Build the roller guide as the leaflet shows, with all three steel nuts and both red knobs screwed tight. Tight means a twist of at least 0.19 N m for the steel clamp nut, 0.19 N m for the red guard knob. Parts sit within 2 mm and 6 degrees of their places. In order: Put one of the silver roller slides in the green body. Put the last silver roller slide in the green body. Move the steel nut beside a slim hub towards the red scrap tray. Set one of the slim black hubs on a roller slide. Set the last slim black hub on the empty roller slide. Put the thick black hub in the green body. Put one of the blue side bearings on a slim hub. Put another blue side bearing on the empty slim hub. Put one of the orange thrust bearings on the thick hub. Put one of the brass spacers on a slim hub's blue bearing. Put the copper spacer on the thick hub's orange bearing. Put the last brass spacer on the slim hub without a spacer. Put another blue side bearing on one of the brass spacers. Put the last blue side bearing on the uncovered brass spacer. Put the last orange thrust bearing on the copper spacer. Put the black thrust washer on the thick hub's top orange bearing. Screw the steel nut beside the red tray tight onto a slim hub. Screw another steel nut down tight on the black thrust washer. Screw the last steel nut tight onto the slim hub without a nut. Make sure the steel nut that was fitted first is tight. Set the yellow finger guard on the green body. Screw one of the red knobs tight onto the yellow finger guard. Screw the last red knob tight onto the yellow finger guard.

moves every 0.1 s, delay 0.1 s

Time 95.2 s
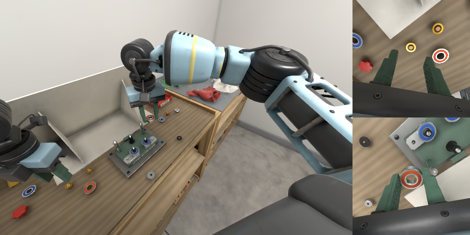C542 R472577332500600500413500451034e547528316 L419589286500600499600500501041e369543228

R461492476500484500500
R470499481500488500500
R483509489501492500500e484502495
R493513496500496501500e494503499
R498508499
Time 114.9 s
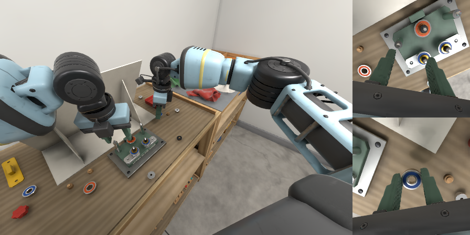C542 R479588350483598500498499600030e560531318 L451578308497598518598500519049e388536254

R490479457 L454506474e465503461
R489480456e499481496 L454507474e467506458
R489481457 L454508473e470506455
R490484461 L454506474e473506453
R492490466 L452507474e477508452
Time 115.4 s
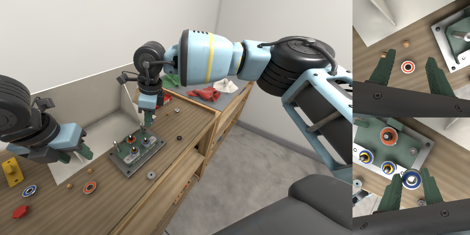C542 R474577327483598500498499600030e560522316 L426582294497598518598500519049e370540230

R496503479 L452508477e481507452
R497509492 L451505482
R499511499 L451507489
L452508495
R500502500 L465512497
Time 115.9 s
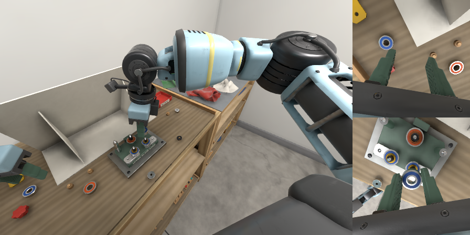C542 R472578319483598500498500600030e559522316 L400585284497598517598499519049e363543207

L481515499
L492511500
hold
hold
L501500500
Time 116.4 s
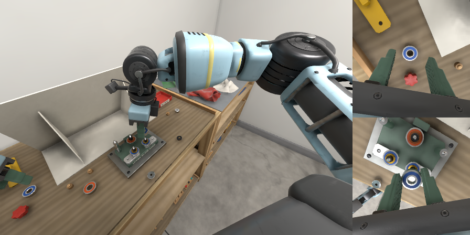C542 R472578319483598500498500600030e559523316 L392590283497598517598500519049e363544204

hold
hold
hold
L501500500
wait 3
R500507500 L500511500
R500514500 L499521500
R500517500 L499525500
